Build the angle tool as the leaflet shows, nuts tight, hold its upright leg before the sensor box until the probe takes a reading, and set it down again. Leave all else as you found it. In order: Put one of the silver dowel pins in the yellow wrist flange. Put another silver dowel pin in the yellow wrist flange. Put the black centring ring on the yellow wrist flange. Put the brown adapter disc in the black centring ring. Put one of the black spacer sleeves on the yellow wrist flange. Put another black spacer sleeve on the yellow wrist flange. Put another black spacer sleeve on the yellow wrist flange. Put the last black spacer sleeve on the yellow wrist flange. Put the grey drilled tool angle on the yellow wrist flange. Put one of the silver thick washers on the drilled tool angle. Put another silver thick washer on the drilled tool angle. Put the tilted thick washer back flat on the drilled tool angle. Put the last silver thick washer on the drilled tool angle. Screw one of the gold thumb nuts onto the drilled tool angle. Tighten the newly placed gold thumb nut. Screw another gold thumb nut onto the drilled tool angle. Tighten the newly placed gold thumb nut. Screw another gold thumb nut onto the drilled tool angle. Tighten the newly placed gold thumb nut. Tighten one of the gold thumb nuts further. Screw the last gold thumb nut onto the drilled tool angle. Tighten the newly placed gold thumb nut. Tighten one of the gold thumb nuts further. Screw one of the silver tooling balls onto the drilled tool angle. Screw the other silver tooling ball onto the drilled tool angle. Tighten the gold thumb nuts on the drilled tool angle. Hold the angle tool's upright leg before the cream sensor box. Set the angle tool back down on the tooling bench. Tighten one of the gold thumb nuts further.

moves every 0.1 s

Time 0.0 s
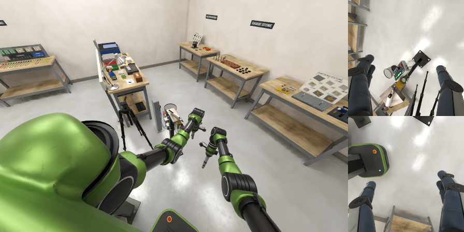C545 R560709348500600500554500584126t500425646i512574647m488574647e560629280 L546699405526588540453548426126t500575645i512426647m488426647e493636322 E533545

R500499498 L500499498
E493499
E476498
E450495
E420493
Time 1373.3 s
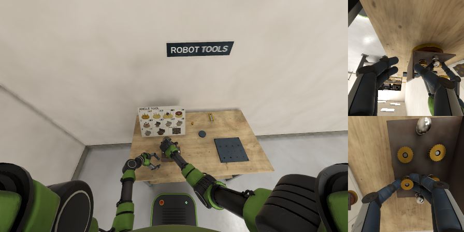C551 R485737347500600499509500400015t500484645i512515646m488516646e537655265 L468728317567574504494500600032t500525645i512476647m488476647e449655219 E500552

R500499498
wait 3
Rt500510496i500493497m500492497
R500499498t500499500i500499500m500499500
Rt500499500i500502500m500501500
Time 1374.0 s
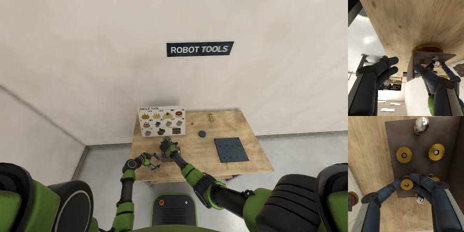C551 R485737347500600499507499400018t500482645i512516646m488517646e537654265 L468728317567574504494500600032t500525645i512476647m488476647e449655219 E500552

Rt500498500i500503500m500503500
Rt500498500i500504500m500504500
Rt500498500
R501499499
R501499499
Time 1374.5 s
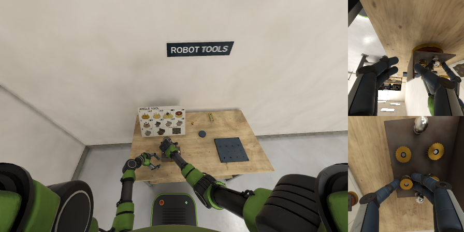C551 R485737347500600499507499400025t500479645i512520646m488521646e537654265 L468728318567574504494500600032t500525645i512476647m488476647e449655219 E500552

Rt500499500i500502500
Rt500498500m500501500
Ri500502500
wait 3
R500499500501494500500
R499499500501488500500
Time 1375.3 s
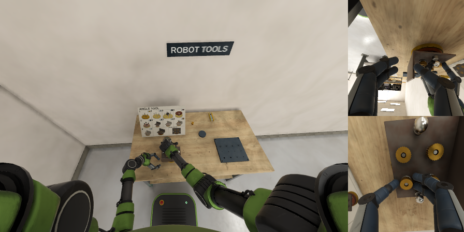C551 R485737347500600500508500400028t500477645i512522646m488522646e537655265 L468728318567574504494500600032t500525645i512476647m488476647e449655219 E500552

R498499500500483500500
R499499500500482500500
R499499500500481500500
R500499499500482500500m500501500
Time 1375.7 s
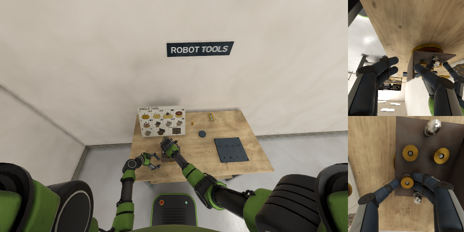C551 R484737348500600500526500403028t500477645i512522646m488522646e538655265 L468728318567574504494500600032t500525645i512476647m488476647e449655219 E500552

R501499499500487500500
Rm500501501
Rm500502501
hold
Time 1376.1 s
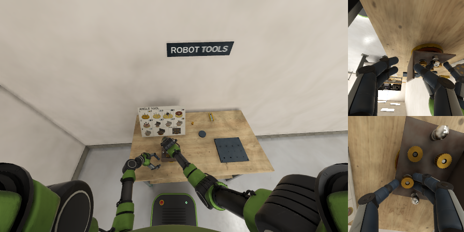C551 R484736348500600499537499407028t500477645i512522646m488522647e539655265 L468728318567574504494500600032t500525645i512476647m488476647e449655219 E500552

R500500499501499500500
hold
hold
R501500499
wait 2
Rm500502500
R502501499
hold
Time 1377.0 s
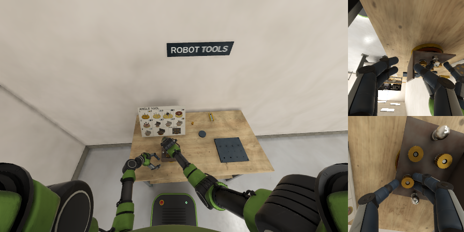C551 R484737348500600500537500407028t500477645i512522646m488522646e539655265 L468728318567574504494500600032t500525645i512476647m488476647e449655219 E500552

hold
R502500499500500500500m500502501
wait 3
Rt500504500i500497500m500497500
Rt500510500i500490500m500495500
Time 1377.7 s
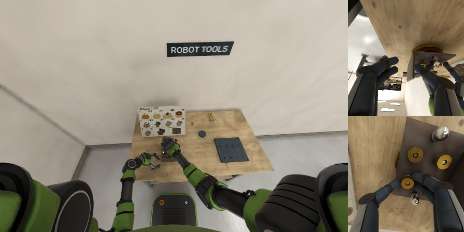C551 R485737348500600499537499407025t500479645i512521646m488521647e539655265 L468728318567574504494500600032t500525645i512476647m488476647e449655219 E500552

Rm500495500
Rt500505500i500499500m500494500
R500500499t500501500i500498500m500499500
Rt500512495i500490496m500491497
Rt500521490i500481493m500484493
Rt500524488i500480492m500482492
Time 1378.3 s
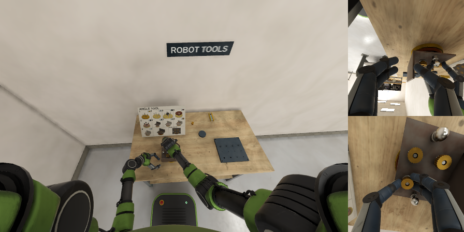C551 R485737348500600500537500407015t500484645i512517647m488517646e539655264 L468728318567574504494500600032t500525645i512476647m488476647e449655219 E500552

Rt500520490i500483493m500485494
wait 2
R500499499500505501500
R501499499500510501500t500521490i500482493m500484494
R501499499500514500500t500524488i500480491m500482492
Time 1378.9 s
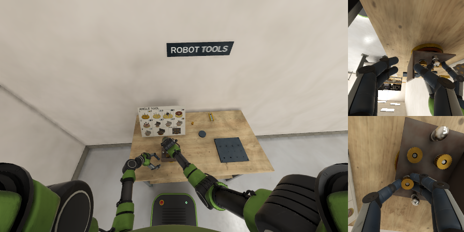C551 R485737348500600500534500406015t500484645i512516646m488517646e539655264 L468728317567574504494500600032t500525645i512476647m488476647e449655219 E500552

R501499499500515500500t500526486i500478490m500480491
Rt500527485i500477490m500479491
R501499499501507500500
hold
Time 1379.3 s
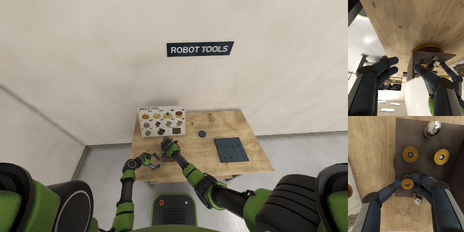C551 R485737348500600499522499402015t500485645i512516646m488517646e538655265 L468728317567574504494500600032t500525645i512476647m488476647e449655219 E500552

hold
hold
hold
R500499499500504500500
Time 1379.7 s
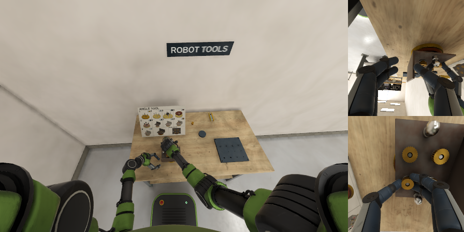C551 R485737348500600500521500402015t500485644i512516646m488517646e538655265 L468728317567574504494500600032t500525645i512476647m488476647e449655219 E500552

R500499499500507500500
R500499499500510500500
R500499499500511500500
hold
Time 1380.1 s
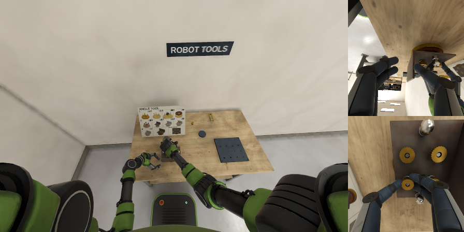C551 R485737348500600500512500401014t500485644i512515646m488518646e537655265 L468728317567574504494500600032t500525645i512476647m488476647e449655219 E500552

Rt500526486m500477490
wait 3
Rt500514494i500489496m500488496
Rt500501500i500499500m500499500
R499499498t500499500i500501500m500501500
Rt500498500i500503500m500502500
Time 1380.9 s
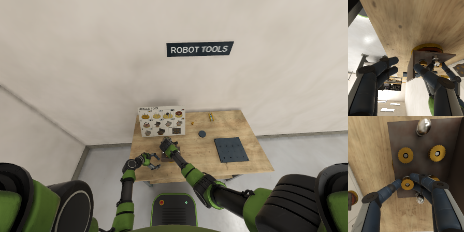C551 R485737348500600499509499400018t500483645i512516647m488519647e537654266 L468728318567574504494500600032t500525645i512476647m488476647e449655219 E500552

Rt500497500i500504500m500503500
Rt500496500i500505500m500504500
Rt500495500i500505500m500503500
hold
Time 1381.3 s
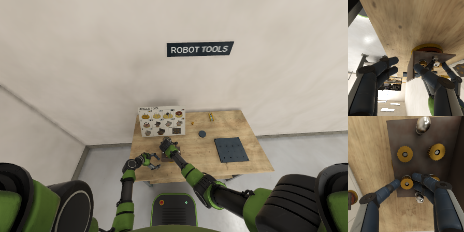C551 R485737348500600500509500400025t500479645i512521647m488522647e537654265 L468728318567574504494500600032t500525645i512476647m488476647e449655219 E500552

hold
hold
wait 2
R500497500
R500494500
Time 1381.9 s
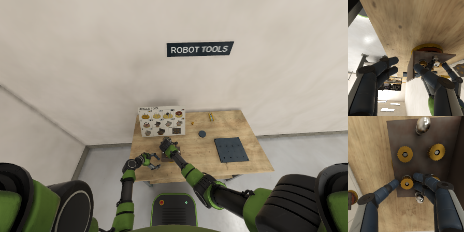C551 R485737348500600500509500400030t500476645i512523647m488523647e537654265 L468728318567574504494500600032t500525645i512476647m488476647e449655219 E500552

R500490500
R501487499 L500499500
R502485498500502500500 L500499501
R503485497500504500500 L500499502
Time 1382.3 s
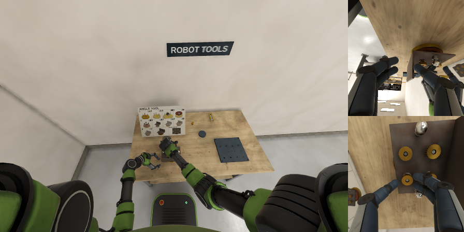C551 R485733348500600500508500400030t500476645i512523647m488523647e538655265 L468728318567574504494500600032t500525645i512476647m488476647e449655219 E500552

R504487495500509500500 L501499503
R506489493500516500500 L503499502
R508491492500522500500 L505499502
R509494492500525500500 L507500501
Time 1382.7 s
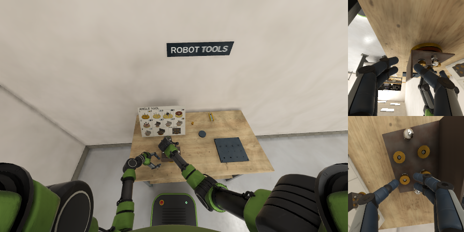C551 R487729346500600500491500400030t500476645i512523647m488523647e538655263 L469728319567574504494500600032t500525645i512476647m488476647e449656220 E500552

R508496493500526500500 L508500500
R508498493500526500500 L508499499
R509499493500526500500 L508499498
R509499493500526500500 L507499498
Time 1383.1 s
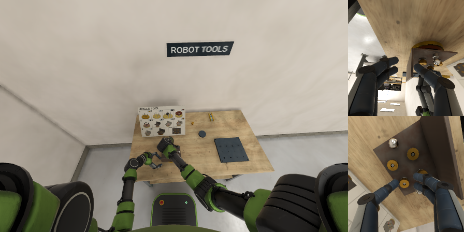C551 R489729344499600500467500406030t500476645i512523647m488523647e538655263 L471728319567574504494500600032t500525645i512476647m488476647e448656219 E500552

R509499494500526499500 L506500498
R508499494500527499500 L505500498
R509499494500527499500
R509499493500526500500
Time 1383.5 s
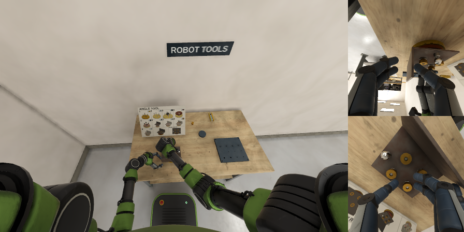C551 R492729342500600500438500421030t500476645i512523647m488523647e536655264 L472728319567574504494500600032t500526645i512476647m488476647e447655219 E500552

R509498493500526500500
R508498493500526500500
R508498493500526500500
R508498493500526500500
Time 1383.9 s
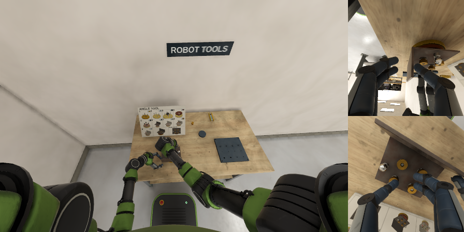C551 R494728340499600500419500442030t500476645i512523647m488523647e535654266 L473728319567574504494500600032t500526645i512476647m488476647e447655219 E500552

R508499493499526500500
R508500492499526500500
R508500492499527500500
R509500493500527499500
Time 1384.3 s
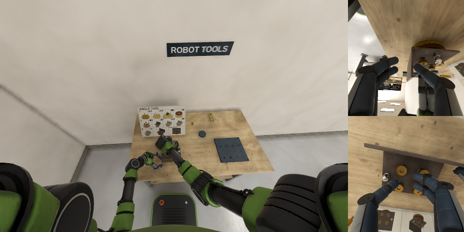C551 R496728338499600500405499468030t500476645i512523647m488523647e534653268 L473728319567574504494500600032t500525645i512476647m488476647e447655219 E500552

R509501492500525499500
R510504491500523499500
R509505490500518500500
R508505492500513500500
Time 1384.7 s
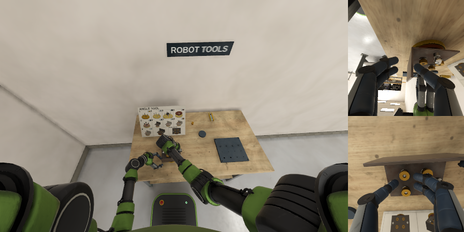C551 R499730336500600500400500492030t500476645i512523647m488523647e534653269 L473728319567574504494500600032t500525645i512476647m488476647e447655219 E500552

R506503493
R504502496500504500500
hold
R501500499
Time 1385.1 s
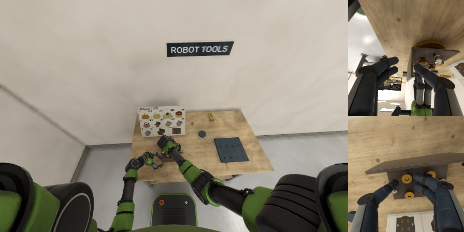C551 R500730335500600500400500496030t500476645i512523647m488523647e535653268 L472728319567574504494500600032t500525645i512476647m488476647e447655219 E500552

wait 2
R501500500
R501502500 L500500499
R501504501
R501507501
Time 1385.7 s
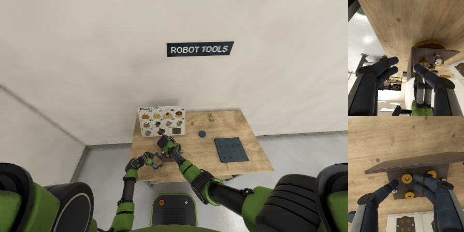C551 R500731335500600500400500497030t500476645i512523647m488523647e534653269 L472728319567574504494500600032t500525645i512476647m488476647e447655219 E500552

R501509501
R500511500 L501499499
R501511500
R501510500 L501499498
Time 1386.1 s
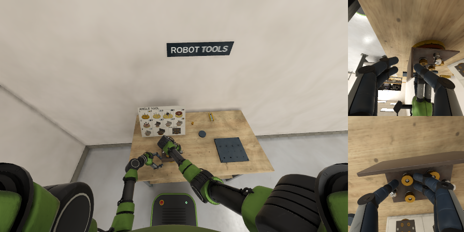C551 R500734335500600500400500497030t500476645i512523647m488523647e534652270 L472728319567574504494500600032t500525645i512476647m488476647e447655219 E500552

R501507500
R501504499
R501502499
hold
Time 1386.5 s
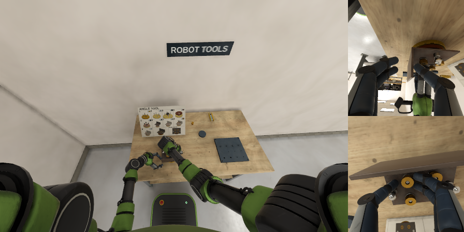C551 R501736336500600500400500497030t500476645i512523647m488523647e533652271 L472728318567574504494500600032t500525645i512476647m488476647e447655219 E500552

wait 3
R501500498
hold
hold
L501499499
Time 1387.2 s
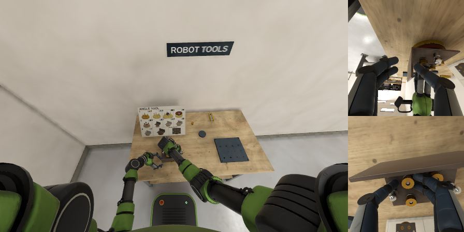C551 R501737335500600500400500497030t500476645i512523647m488523647e533652270 L473728318567574504494500600032t500525645i512476647m488476647e447655219 E500552

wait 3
Rt500503501i500496500m500496500
Rt500510501i500489500m500489500
Rt500506498i500494498m500494498
Rt500515493i500487495m500487495
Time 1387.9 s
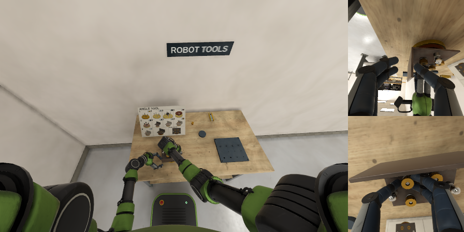C551 R501737335500600500400500496018t500482646i512517647m488517647e533652270 L473728318567574504494500600032t500525645i512476647m488476647e447655219 E500552

Rt500526487i500478491m500478491
R501500500500500500500t500527487i500478492m500476491
Rt500522489
Ri500482492
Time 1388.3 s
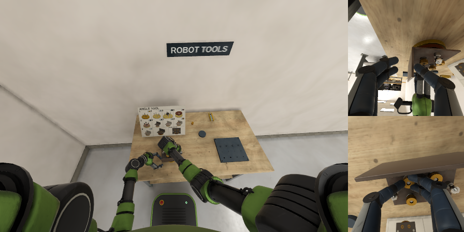C551 R501736336500600500400500496003t500494639i512512645m488515646e533652271 L472728319567574504494500600033t500526645i512476647m488476647e447656219 E500552

Rt500515493
hold
Rm500478490
hold
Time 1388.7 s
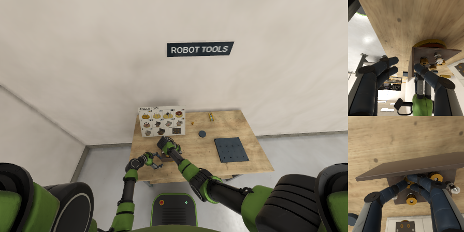C551 R501735336502600500400502496001t500495638i512512645m488515646e533652271 L473728319567574504494500600033t500526645i512476647m488476647e448655219 E500552

hold
hold
hold
hold
